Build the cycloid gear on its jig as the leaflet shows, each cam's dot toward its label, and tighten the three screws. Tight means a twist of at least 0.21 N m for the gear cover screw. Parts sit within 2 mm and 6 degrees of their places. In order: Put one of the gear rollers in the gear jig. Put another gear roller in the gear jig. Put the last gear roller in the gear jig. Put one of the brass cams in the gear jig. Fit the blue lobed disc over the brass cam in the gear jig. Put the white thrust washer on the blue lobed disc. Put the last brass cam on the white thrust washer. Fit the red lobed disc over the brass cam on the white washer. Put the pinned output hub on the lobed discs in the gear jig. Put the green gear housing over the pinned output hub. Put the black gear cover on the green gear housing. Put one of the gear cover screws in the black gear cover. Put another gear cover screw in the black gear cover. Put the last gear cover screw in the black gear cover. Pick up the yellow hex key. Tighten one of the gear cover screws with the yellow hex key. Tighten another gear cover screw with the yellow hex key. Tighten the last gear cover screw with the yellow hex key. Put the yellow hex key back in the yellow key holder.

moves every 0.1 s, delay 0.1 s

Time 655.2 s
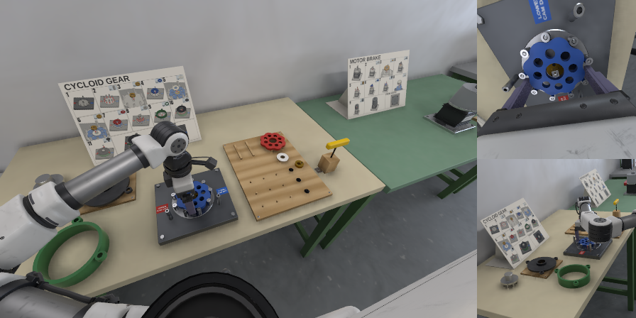C546 R463628333500600500535500406102e407574262

hold
R500499500
hold
hold
R500500500
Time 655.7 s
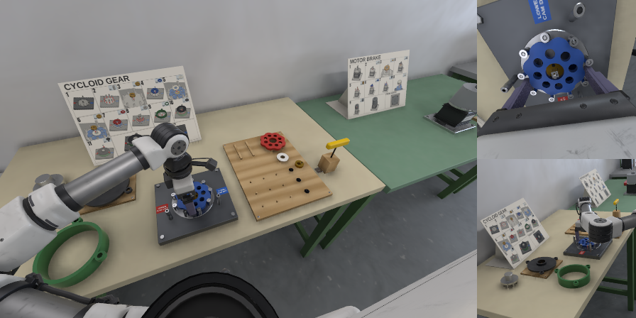C546 R463629333500600501535500406102e407574262

R500503500
R500507500500501500514
R500506500500501500507
R500502500500500500500
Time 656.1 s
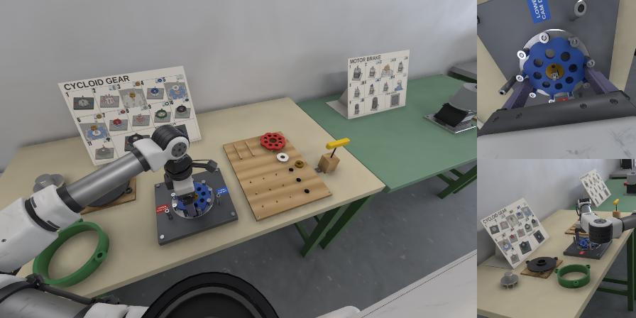C546 R463631333500600500534500406102e407575262

hold
hold
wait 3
R500488500
R500477501
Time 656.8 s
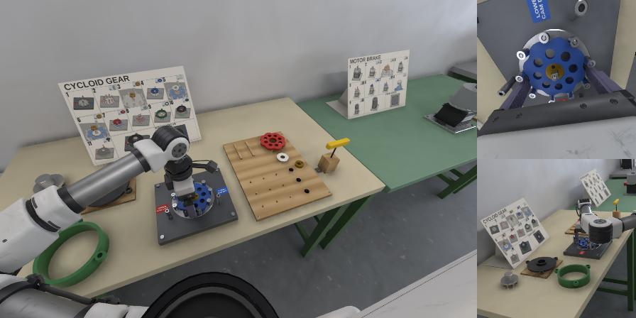C546 R463631333500600500535500406109e407575262

R502471502500499500500
R507472504500496500493
R521480512499488500500
R535490522499480500487
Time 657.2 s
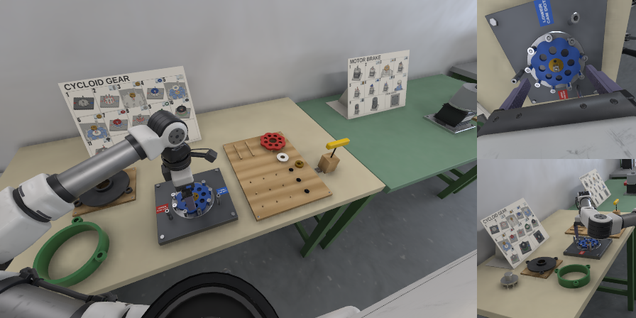C546 R465620334500600501537500407109e408569264

R545497527500476500500
R547499528500474500480
R547499528500473500500
R547500529501473500494
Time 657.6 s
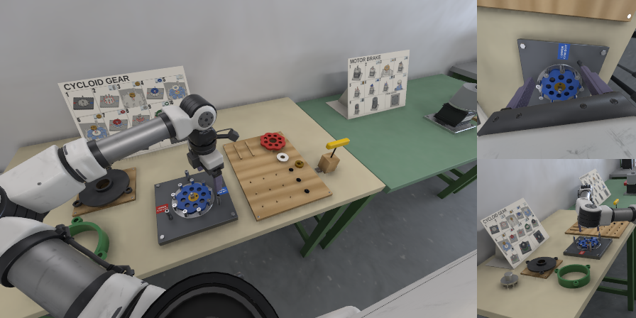C546 R482617344500600499565500424089e415563283

R548500529501473500500
R548500529501473500493
R547500529501474500500
R547500528500474500494
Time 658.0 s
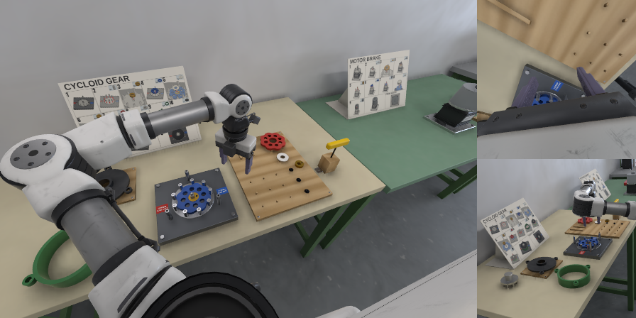C546 R502617357500600500590500456076e429558303

R548500528500473500500e542499536
R548500529501473500494
R547501529501473500500
R546501529501474500494
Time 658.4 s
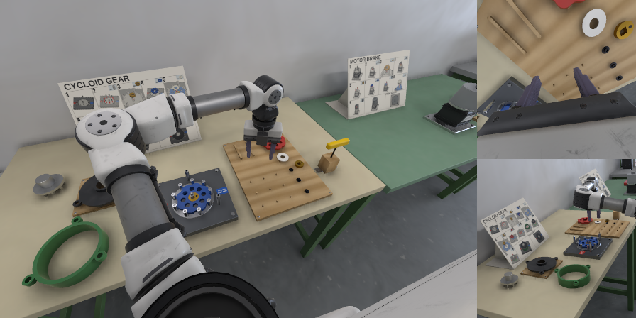C546 R523617369500600499600500494064e447557319

R543509526501476500500
R538518523501479500500
R524524515501486500500
R511523508501493499500
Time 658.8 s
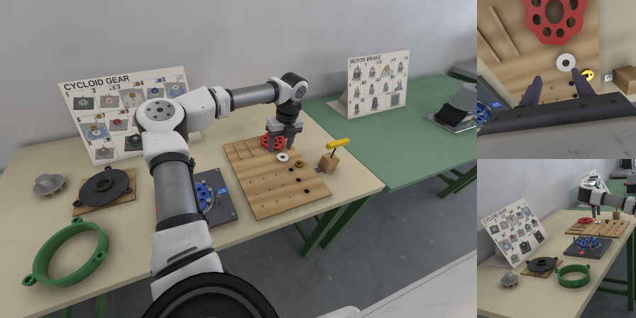C546 R541621380499600499596501529058e466558329

R502515503
hold
hold
hold
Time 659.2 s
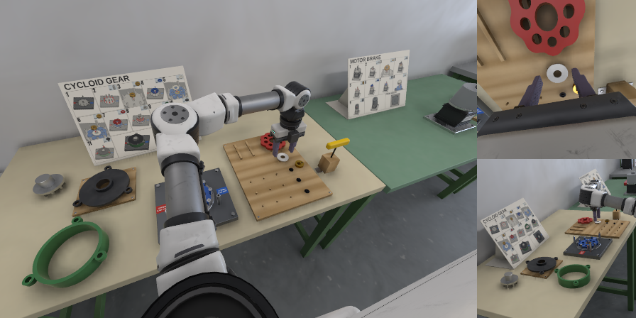C546 R544627382500600500594500535058e469562331

R501504498
R502509497
R501511498
R501510500
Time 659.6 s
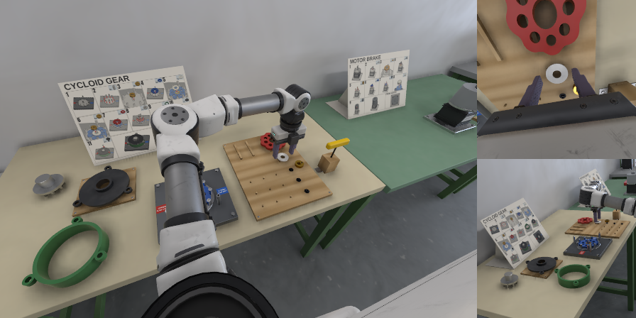C546 R545630381500600500594500535058e469562331

R500506500
hold
hold
R500500500500500500479
hold
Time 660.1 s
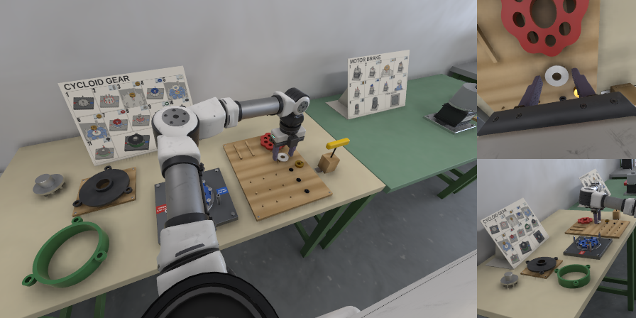C546 R545632381500600500594500535058e469564331

hold
hold
hold
hold
hold
R500500500500500500490
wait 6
R499489500
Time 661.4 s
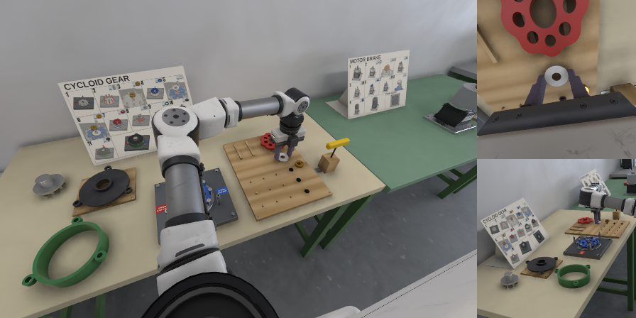C546 R545632381500600500594500535044e469564331

R497477498
R486469491
R474469484
R463479478
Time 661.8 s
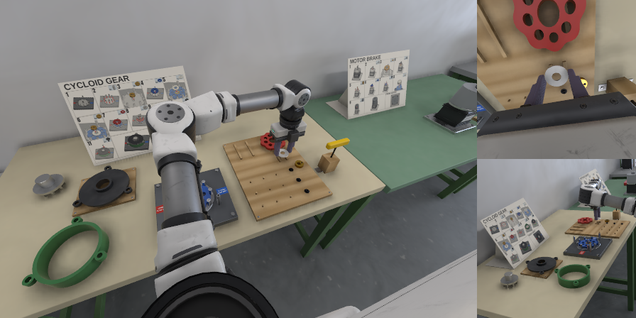C546 R542624379500600501594500534044e466559329

R457490474
R453498473
R453500472e457498471
R453500471e458500468
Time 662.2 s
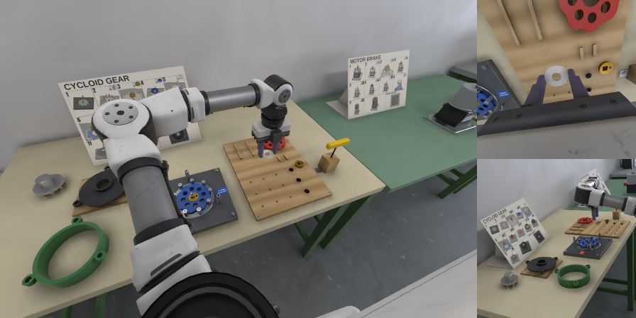C546 R525618369500600501594499535044e449554319

R453500472
R453500472
R453501472
R453501472
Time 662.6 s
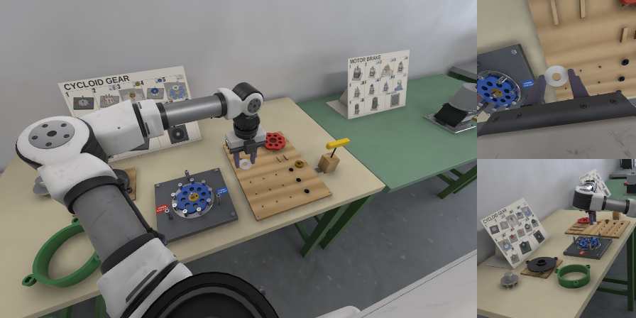C546 R505618357501600501594499535044e431554304

R453500472
R453500472
R453500472
R455501473e479507451
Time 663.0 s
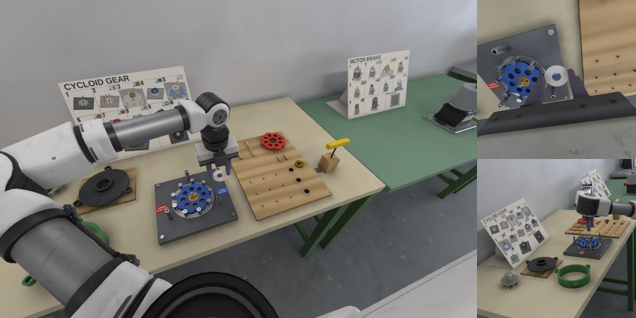C546 R485618345501600501594499535044e418554284

R458503475
R470509482
R482513489
R493510496
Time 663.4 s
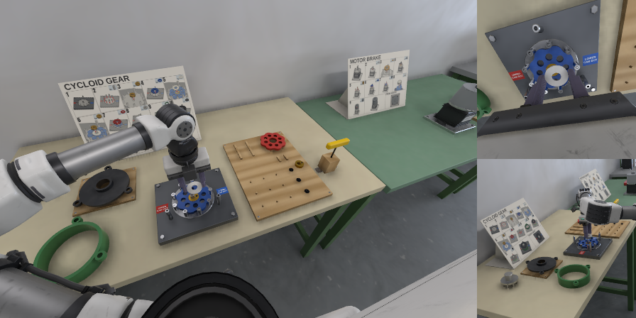C546 R468619335501600501594499535044e410557265

R498504499
hold
hold
R500505501
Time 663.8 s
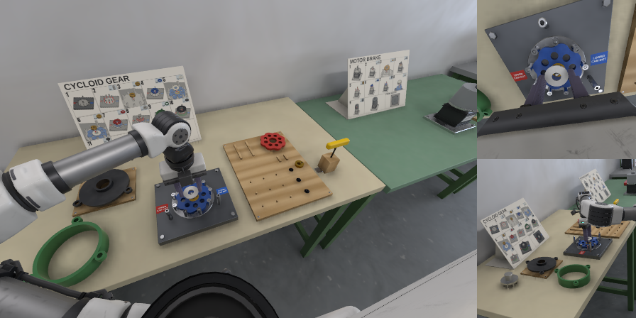C546 R466622334500600500594500535044e409558263

R500509501
R500510500
R500508500
R500505500
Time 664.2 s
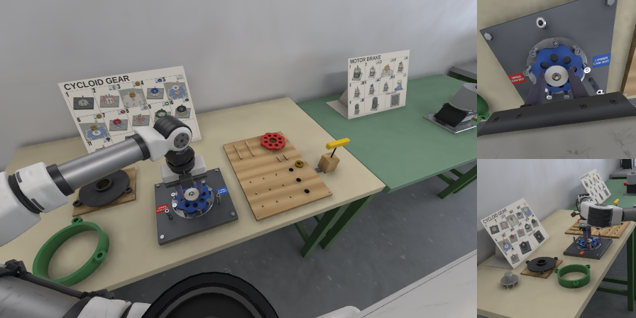C546 R466625334500600500594500534044e409559263

hold
hold
hold
R500504500
R500508500500500500514
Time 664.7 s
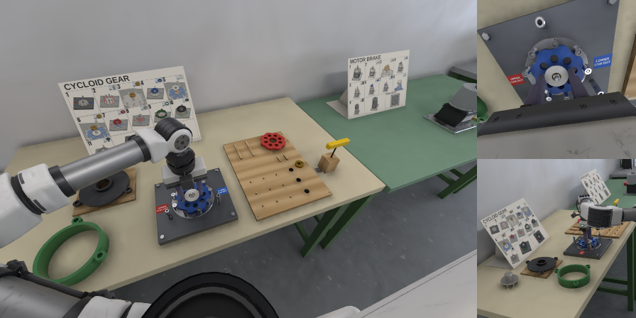C546 R466626334500600500594500535044e409560263

R500507500500500500510
hold
hold
hold
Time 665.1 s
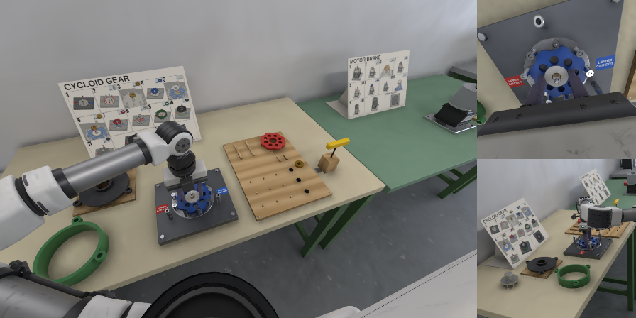C546 R466629334500600500594500535048e409561264

hold
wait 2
R500489500
R501479500
R506475502500498500500
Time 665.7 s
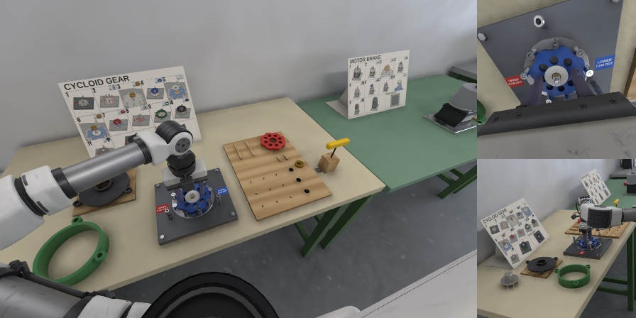C546 R466627334500600500594500535054e409560263

R513477506499496500500
R527485512499491500500
R540493517500487501503
R547498520500485501500
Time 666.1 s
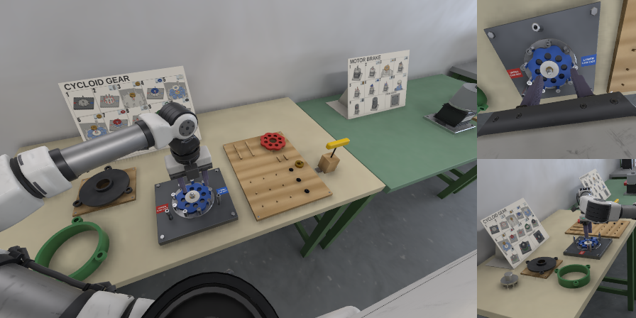C546 R472618337500600500591500541054e412554269

R549499521500485500500e523493548
R548500520500484500500e525495546
R548500520501484500494
R549500520501485500500
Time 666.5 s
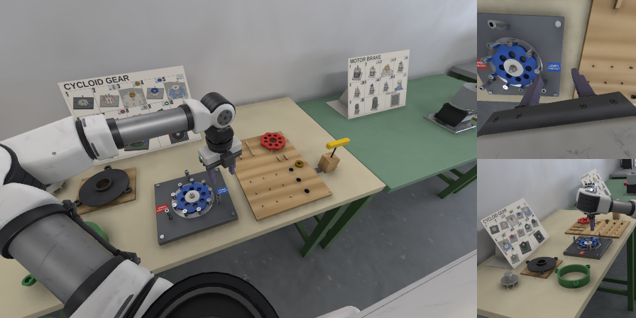C546 R492617345499600499580501561057e422550289

R549500520500485499493
R548500521500484499500e534506540
R548500521501484500494e534514539
R548500520501485500500e537512536
